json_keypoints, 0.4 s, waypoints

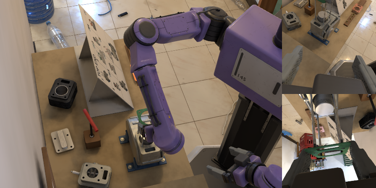R 418 -204 304, -39 -59 -71, 84 -54 -1, 73. L 394 63 355, -10 -80 -59, -99 13 0, 94. Base. Camera 1100 268 1592, -47 -37 -80, -66 75 5
{"right": {"points": [464.9, -133.4, 388.9, 379.2, -179.0, 304.4, 457.2, -229.5, 303.7]}, "left": {"points": [406.9, 159.3, 425.7, 338.0, 70.6, 354.7, 451.0, 55.9, 355.0]}, "base": [0.0, 0.0, 0.000]}

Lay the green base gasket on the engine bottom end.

{"right": {"points": [465.2, -132.5, 312.0, 381.6, -179.4, 227.4, 455.5, -227.3, 226.8]}, "left": {"points": [407.0, 159.3, 425.6, 338.1, 70.6, 354.7, 451.1, 55.9, 354.9]}}
